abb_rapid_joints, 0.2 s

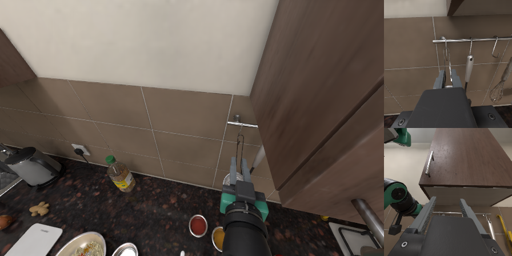R joints 13 -15 134 -44 30 66, 326 -190 484, 64 21 74, 34 -94 -3, 60. L joints -38 44 109 131 84 -156, 523 20 468, 96 21 -20, 22 -97 6, 17. Torso joints 385. Base. Camera 276 39 772, 68 35 -64, 46 -89 0
T_ROB_R: MoveAbsJ [13.3,-15.2,134.2,-43.6,30.3,66.0], vmax, fine, tool0;
T_ROB_R: g_MoveTo 59.8;
T_ROB_L: MoveAbsJ [-38.3,43.5,109.2,130.7,84.1,-155.9], vmax, fine, tool0;
T_ROB_L: g_MoveTo 16.7;
Set_torso [385.0];
Set_base [0.0,0.0,0.0];

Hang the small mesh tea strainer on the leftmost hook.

T_ROB_L: MoveAbsJ [-38.1,42.4,109.0,130.9,83.5,-154.9], vmax, fine, tool0;
T_ROB_L: g_MoveTo 0.1;
